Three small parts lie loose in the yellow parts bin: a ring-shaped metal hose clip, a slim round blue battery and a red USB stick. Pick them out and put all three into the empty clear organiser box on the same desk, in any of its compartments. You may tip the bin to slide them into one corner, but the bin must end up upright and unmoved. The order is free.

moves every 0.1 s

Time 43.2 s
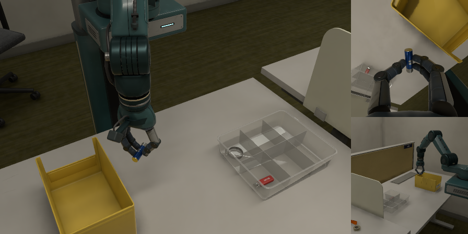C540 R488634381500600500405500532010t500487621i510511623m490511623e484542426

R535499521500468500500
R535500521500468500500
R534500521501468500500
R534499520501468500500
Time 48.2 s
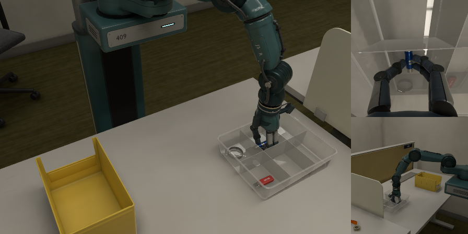C540 R566675425500600500551500414010t500487621i510511623m490511623e537571445

hold
hold
Rt500505499i500496499m500496499
Rt500499500i500499500m500499500
Rt500499500i500501500m500502500
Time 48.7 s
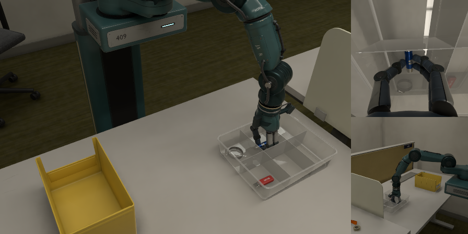C540 R566675425500600500551500414012t500486622i510512623m490512623e537571445

Rt500498500i500503500m500503500
hold
hold
hold
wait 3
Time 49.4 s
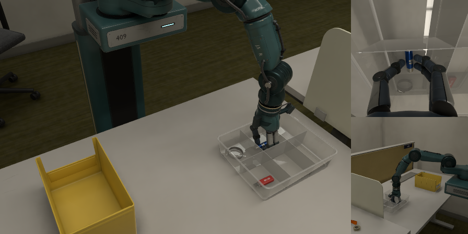C540 R566675425500600500551500414016t500485622i510514623m490515623e537571445

R499489501t500497500i500504500m500505500
R499477501t500496500m500506500
R498466501i500504500m500504500
R498458500
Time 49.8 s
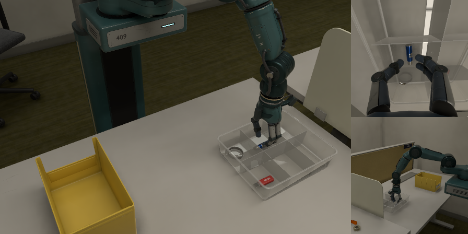C540 R566666425501600500551499414023t500481622i510518623m490519623e536563446

R498457500t500499500
R498462501t500499500
R499472501
R499481500
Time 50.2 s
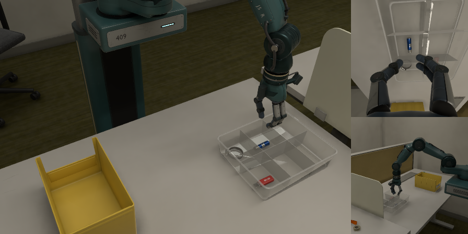C540 R566650425501600500551499414025t500480622i510519623m490519623e532551449

R499490500
hold
hold
hold
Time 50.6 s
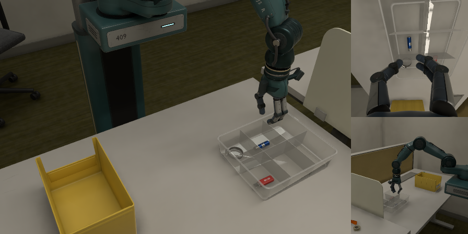C540 R566647425500600500551500414025t500480622i510519623m490519623e531550449

hold
hold
hold
hold
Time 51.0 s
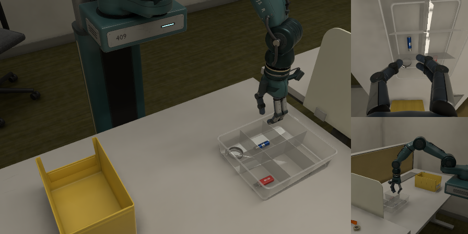C540 R566647425500600500551500414025t500480622i510519623m490519623e531550449

hold
hold
hold
hold
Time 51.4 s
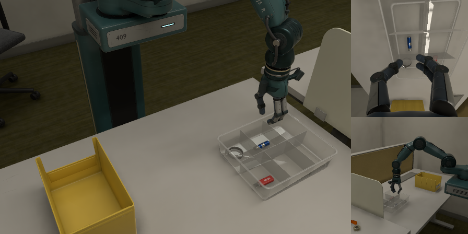C540 R566647425500600500551500414025t500480622i510519623m490519623e531550449

done
